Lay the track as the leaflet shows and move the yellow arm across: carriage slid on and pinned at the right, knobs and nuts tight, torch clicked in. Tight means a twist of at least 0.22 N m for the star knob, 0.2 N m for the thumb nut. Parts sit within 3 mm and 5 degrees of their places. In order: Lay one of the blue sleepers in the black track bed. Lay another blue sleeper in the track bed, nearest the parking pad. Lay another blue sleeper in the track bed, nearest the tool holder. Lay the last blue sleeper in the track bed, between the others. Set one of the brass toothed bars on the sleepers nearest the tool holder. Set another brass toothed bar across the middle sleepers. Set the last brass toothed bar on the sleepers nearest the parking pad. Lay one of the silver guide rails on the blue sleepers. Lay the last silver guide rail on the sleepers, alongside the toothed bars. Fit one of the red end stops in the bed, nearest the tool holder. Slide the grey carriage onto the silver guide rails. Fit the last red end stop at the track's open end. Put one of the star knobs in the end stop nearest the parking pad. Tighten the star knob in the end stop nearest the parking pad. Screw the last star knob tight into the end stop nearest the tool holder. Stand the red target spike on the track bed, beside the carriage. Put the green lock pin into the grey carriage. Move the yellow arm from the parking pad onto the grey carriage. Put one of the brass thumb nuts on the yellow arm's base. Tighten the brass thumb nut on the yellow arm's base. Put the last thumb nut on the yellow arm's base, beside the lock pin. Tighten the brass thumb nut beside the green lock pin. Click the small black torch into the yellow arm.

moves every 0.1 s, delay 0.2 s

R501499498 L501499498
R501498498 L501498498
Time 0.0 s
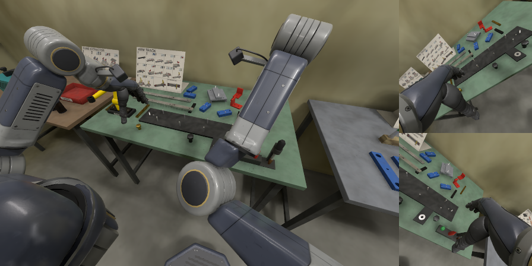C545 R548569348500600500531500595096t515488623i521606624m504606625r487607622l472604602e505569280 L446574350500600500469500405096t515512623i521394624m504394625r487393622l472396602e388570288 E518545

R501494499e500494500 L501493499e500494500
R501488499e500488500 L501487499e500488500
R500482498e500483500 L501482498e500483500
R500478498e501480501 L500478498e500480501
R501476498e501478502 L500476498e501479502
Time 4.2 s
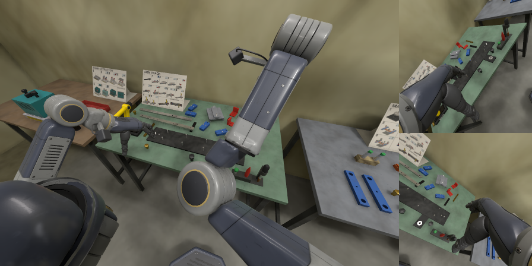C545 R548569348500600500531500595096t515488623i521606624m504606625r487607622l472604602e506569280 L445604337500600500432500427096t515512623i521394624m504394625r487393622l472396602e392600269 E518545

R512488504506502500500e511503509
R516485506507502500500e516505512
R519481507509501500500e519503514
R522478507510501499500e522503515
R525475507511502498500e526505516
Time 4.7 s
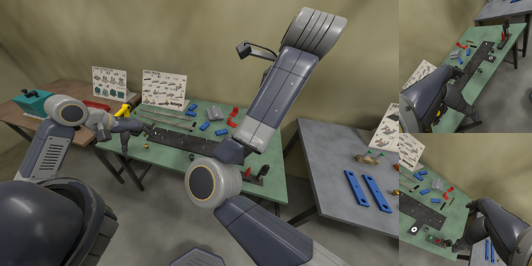C545 R553564351501600508533492594096t515488623i521606624m504606625r487607622l472604602e510571283 L445604337500600500432500427096t515512623i521394624m504394625r487393622l472396602e392600269 E518545

R526472506512501498500e532508517
R527471505513500497500e537509517
R527470504513500495500e538508515
R526470502512499494500e541508513
R525472500511498493500e546509511
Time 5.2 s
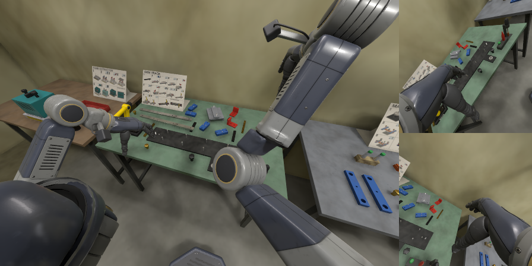C545 R567550356505596529534471590096t515488623i521606624m504606625r487607622l472604602e526574292 L445604337500600500432500427096t515512623i521394624m504394625r487393622l472396602e391600269 E518545

R523476499510497492500e550510508
R521481499508496491500e554511504
R518487498505494490500e556509500
R517494497503494490500e556509495
R518503496500494490500e556510490
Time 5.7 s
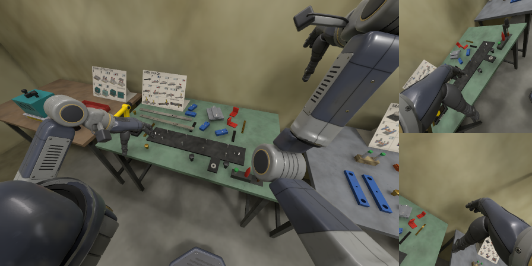C545 R580536358517587547524450583096t515488623i521606624m504606625r487607622l472604602e552578298 L445604337500600500432500427096t515512623i521394624m504394625r487393622l472396602e391600269 E518545

R522513496497494490500e557511484
R526522495494494491500e555511479
R530529493492494492500e552512474
R532534490491495493500e548512470
R532538487489495496500e545511466
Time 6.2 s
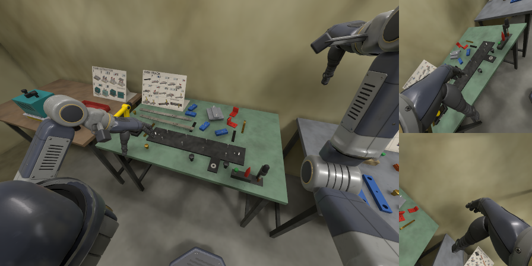C545 R591540357529583547504450587096t515488623i521606624m504606625r487607622l472604602e583583291 L445604337500600500432500427096t515512623i521394624m504394625r487393622l472396602e391600269 E518545

R531541484488495498500e541510463
R529543481488496500500e536510461
R527544478488496502500e531510460
R524544475488496504500e527509459
R521543473489497506500e523509459
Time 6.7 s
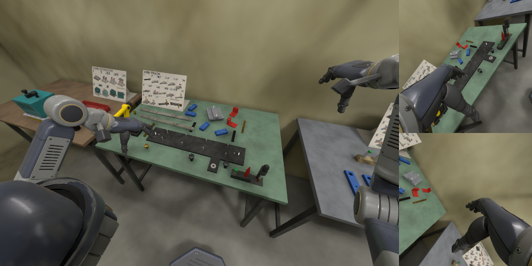C545 R608562349532589531493469595096t515488623i521606624m504606625r487607622l472604602e607590271 L444604337500600500432500427096t515512623i521394624m504394625r487393622l472396602e391600269 E518545

R518540471490497507500e518508461
R515538471491497508500e514507463
R512534472491498508500e511506465
R509531473492499508500e508505469
R507527474494499508500e505505471
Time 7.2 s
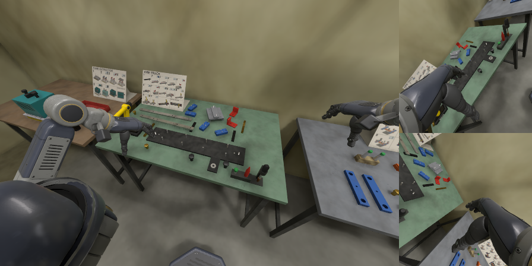C545 R618584336522596516489487598096t515488623i521606624m504606625r487607622l472604602e619594249 L444604337500600500432500427096t515512623i521394624m504394625r487393622l472396602e391600269 E518545

R505523477495499508500e503504475
R503519480496500507500e502503479
R501515483496500506500e502502483
R500511486497500505500e501501487
R500507490498500504500e500501491
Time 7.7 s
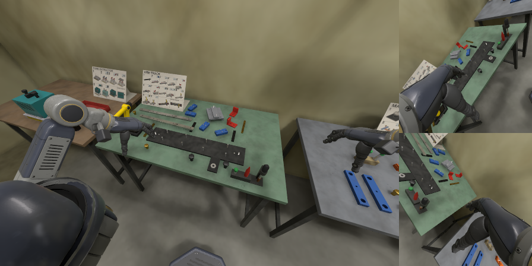C545 R621601321506600503488498599096t515488623i521606624m504606625r487607622l472604602e621597234 L444604337500600500432500427096t515512623i521394624m504394625r487393622l472396602e391600269 E518545

R500504494e500501495
hold
hold
hold
hold
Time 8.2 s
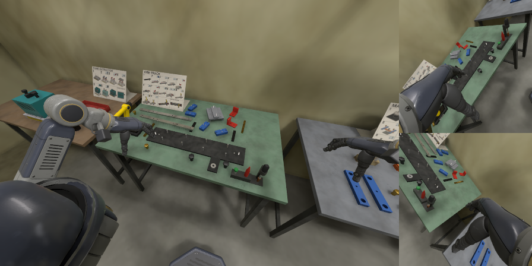C545 R621605317500600500488500599096t515488623i521606624m504606625r487607622l472604602e621598229 L444604337500600500432500427096t515512623i521394624m504394625r487393622l472396602e391600269 E518545

hold
R500499498
R499499497
hold
hold
R500499499
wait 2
Li501500500r500516501l500505502
Li502500500m501500500r500544493l502529507
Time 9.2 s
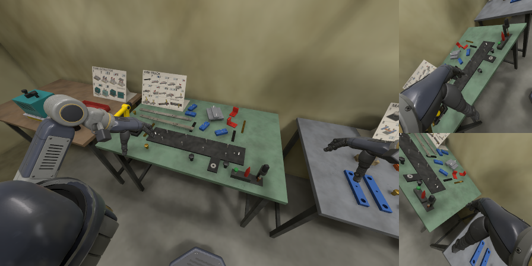C545 R621604317500600500488500599096t515488623i521606624m504606625r487607622l472604602e621598229 L444604337500600500432500427096t515512623i521394624m504394625r487393622l472396602e391600269 E518545

Lm502500500r502563465l506558492
Li502500500r503549448l507559464
Lr502521456l505535455
Lr501504479l501508466
Lr500501496l500499486
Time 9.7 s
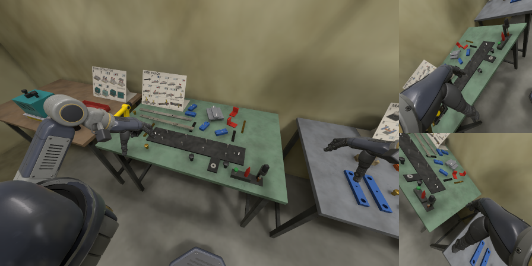C545 R621604317500600500488500599096t515488623i521606624m504606625r487607622l472604602e621598229 L444604337500600500432500427096t515512623i523395624m506394625r490459581l479460584e391600269 E518545

Lr500500498
Lr500500496l501500497
Ri501500500m501500500r500484501l500495502 Lr500500498l500500498
Ri502500500r500456492l502471507 Lr500500498
Rm502500500r502437465l506442492 Lr500500499
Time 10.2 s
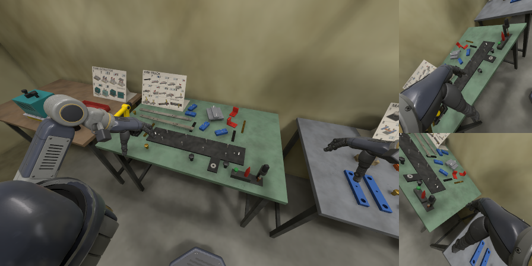C545 R621604317500600500488500599096t515488623i521606624m504606625r487606622l472604602e621598229 L444604337500600500432500427096t515512623i524395624m506394625r490460568l479461560e391600269 E518545

Ri502500500r503451448l507441464
Rr502477456l505465455 Lr500500499
Rl501492466
Rr500500495l500501486
Rr500500498
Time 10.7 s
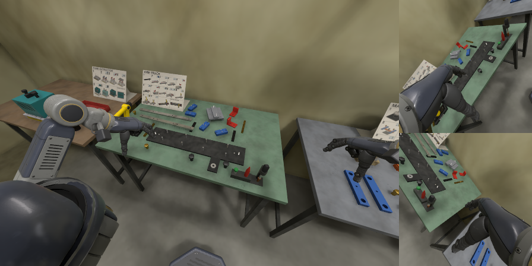C545 R621604317500600500488500599096t515488623i524605624m506606625r490540572l479538569e621598229 L444604337500600500432500427096t515512623i524395624m506394625r490460567l478461560e391600269 E518545

Rr500500498l501500497 B502502500
B506505500
Rr500500498 B511509500
B517513500
B522518500
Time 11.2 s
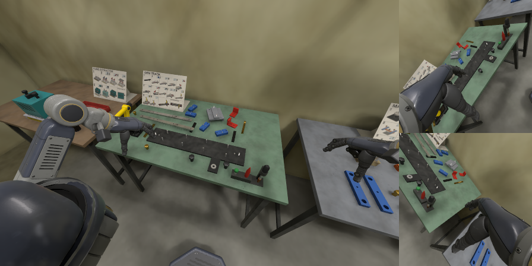C545 R621604317500600500488500599096t515488623i524605624m506606625r490540568l479539560e621598229 L444604338500600500432500427096t515512623i524395624m506394625r490460566l478461560e391600270 E518545

B526522500
B530525500
B535528500
B539532500
B542535499
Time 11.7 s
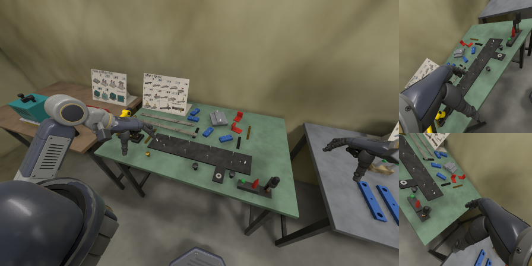C545 R621604317500600500488500599096t515488623i524605624m506606625r490540567l479539560e622598227 L444604338500600500432500427096t515512623i524395624m506394625r490460566l478461560e392600268 E518545

B545537499
B548539500
B550541500
B552543500
B554545500
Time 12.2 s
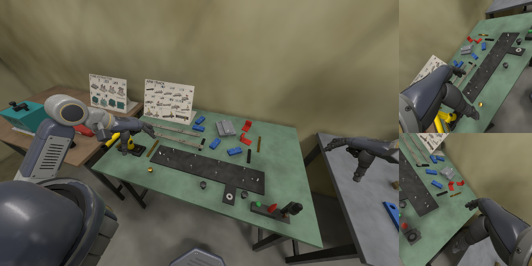C545 R621604317500600500488500599096t515488623i524605624m506606625r490540567l479539560e623598226 L444604338500600500432500427096t515512623i524395624m506394625r490460566l478461560e392600267 E518545

B555545500
B555545499
B555545499
B555545500
B554544500
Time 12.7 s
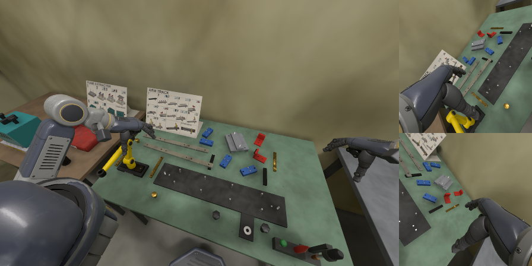C545 R621604317501600500488500599096t515488623i524605624m506606625r490540567l479539560e622598229 L444604338500600500432500427096t515512623i524395624m506394625r490460566l478461560e391600269 E518545

B552543500
B550541500
B547539500
B545537500
B542535500
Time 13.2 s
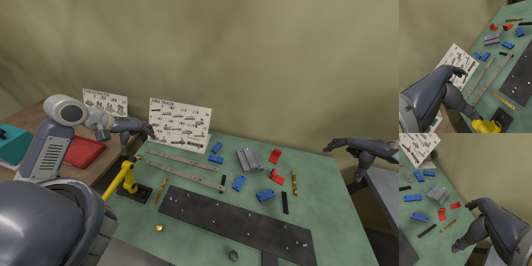C545 R621604316501600500488500599096t515488623i524605624m506606625r490540567l479539560e623598225 L444604337500600500432500427096t515512623i524395624m506394625r490460566l478461560e392600266 E518545

B538532499
B534528499
B531525500
B526521500
B521517500
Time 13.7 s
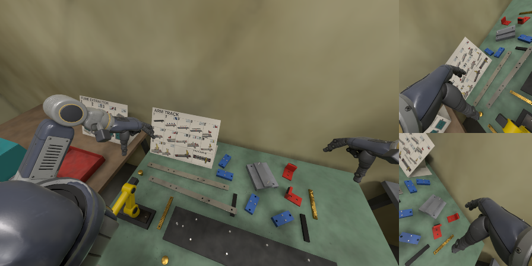C545 R621604316501600500488500599096t515488623i524605624m506606625r490540567l479539560e623598226 L444604337500600500432500427096t515512623i524395624m506394625r490460566l478461560e392600266 E518545

B516513500
B511509500
B506505500
hold
hold
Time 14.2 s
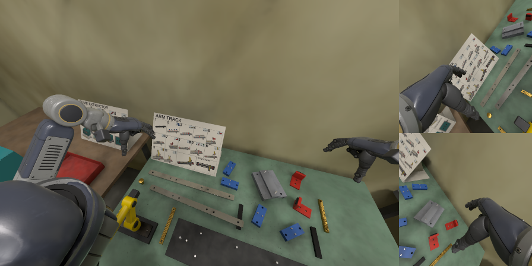C545 R621604316501600500488500599096t515488623i524605624m506606625r490540567l479539560e622598227 L444604337500600500432500427096t515512623i524395624m506394625r490460566l478461560e391600268 E518545

hold
hold
hold
L499500500
hold
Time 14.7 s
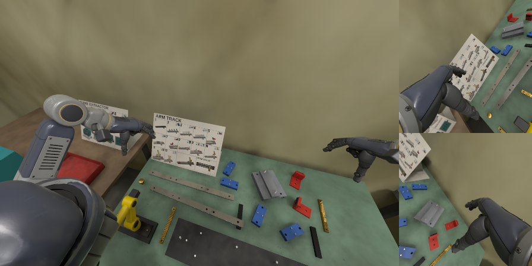C545 R621604317500600500488500599096t515488623i524605624m506606625r490540567l479539560e621598229 L444604338500600500432500427096t515512623i524395624m506394625r490460566l478461560e391600270 E518545

hold
hold
E493506
E473526
E447550
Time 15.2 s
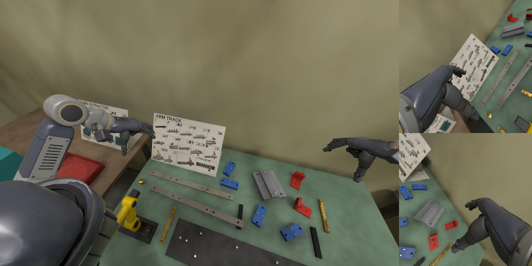C545 R621604317500600500488500599096t515488623i524605624m506606625r490540567l479539560e621598229 L444604337500600500432500427096t515512623i524395624m506394625r490460566l478461560e391600269 E518545

E432565
E438558
E461537
hold
hold
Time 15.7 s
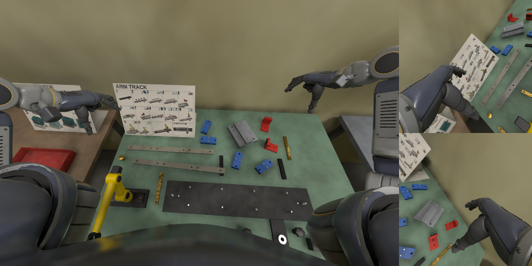C560 R593599349500600500461500592096t515488623i524605624m506606625r490540567l479539560e617593264 L417599321500600500454500411096t515512623i524395624m506394625r490460566l478461560e384595241 E502560

hold
hold
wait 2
R485512502501496499500t500506501i500490501m500493500
R469524506502492498500t500512501i500485501m500488500
R462529508503490498500i500486500m500488500
